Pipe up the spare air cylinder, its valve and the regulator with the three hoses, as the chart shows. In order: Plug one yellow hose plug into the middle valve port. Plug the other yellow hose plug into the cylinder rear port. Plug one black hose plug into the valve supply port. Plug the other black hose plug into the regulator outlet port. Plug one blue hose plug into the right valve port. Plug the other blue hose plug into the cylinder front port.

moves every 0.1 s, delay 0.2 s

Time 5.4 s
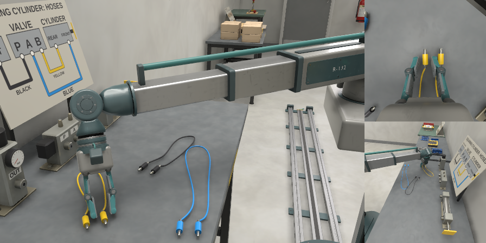C524 R457620399517590460408500461029e471566431

R500503499500500500490
R500502499500500500490
R500503499500500500490
R500503500500500500490
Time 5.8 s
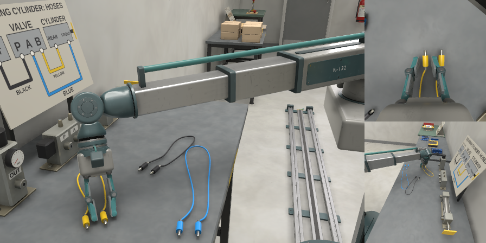C524 R457620399517590460408500461028e471568431

R500503500500500500491
R499503500500500500492
R499502500500500500493
R499502500500500500493
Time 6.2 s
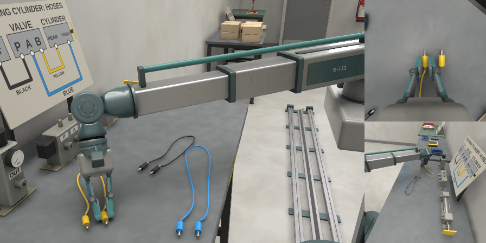C524 R458620398517590460408500461013e471568431

R499502500500500500494
hold
hold
hold
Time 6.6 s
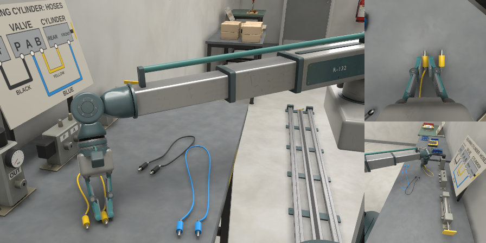C524 R458620398517590460408500461012e471568431

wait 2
R500491500500503500500
R499480501500506500500
R499470504500512500500
R499468508500518500500
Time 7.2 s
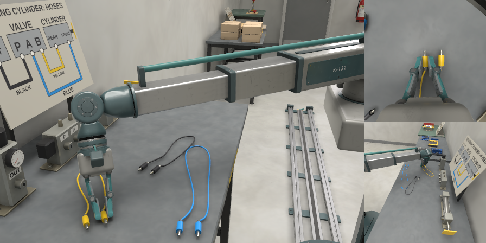C524 R457619398516590460407500463013e471567431

R499471514500522500500
R499475519500523500500
R498479524500523500500
R498484528500523500500
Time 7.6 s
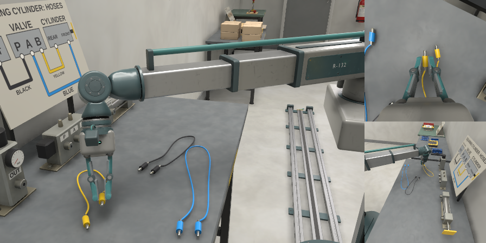C524 R457610401509590458402500480013e475558434

R497490531500523500500
R498493533500523500500
R498496533500523501500
R498498534500523501500
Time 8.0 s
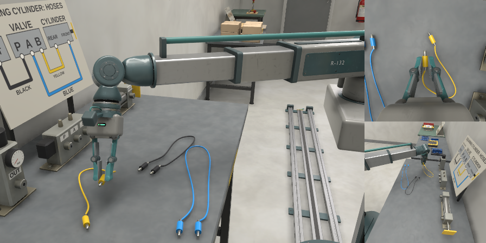C524 R456603411496590457401500511013e482553443

R497499534500523500500
R497498534500523500500
R497498534500523500500
R498498534500523500500
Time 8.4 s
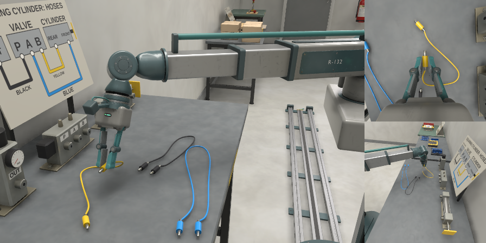C524 R455602423484590459408500538013e488552452

R498499534500523500500
R498499534500523500500
R498499534501523500500
R498499534501523500500
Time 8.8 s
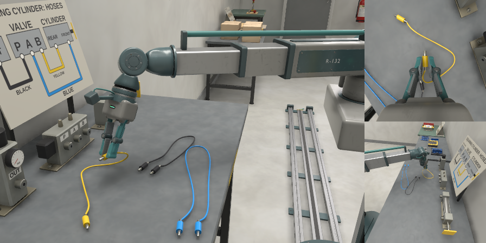C524 R454602434474590464420500559013e493551460

R498499534501523500500
R498499534500523500500
R498498534500523500500
R498498534500523500500
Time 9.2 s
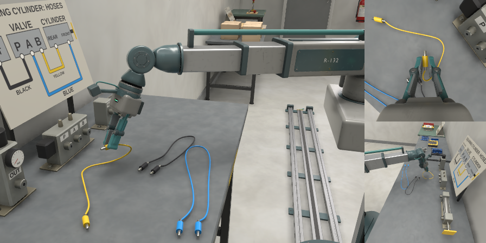C524 R454601446466590473439500579013e497551466

R498498534500523500500
R498499535500524501500
R497500534501524500500
R496501533501523500500
